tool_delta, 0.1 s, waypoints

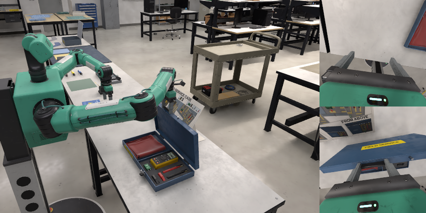R 53 648 1216, 1 100 1, 50 0 -87, 70. L -336 719 1443, -1 100 -1, 50 0 -87, 110. Base. Camera 942, 1 46 89, 100 -2 0

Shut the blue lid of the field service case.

R406501525500499499498 L501500500499500500500 B500500500
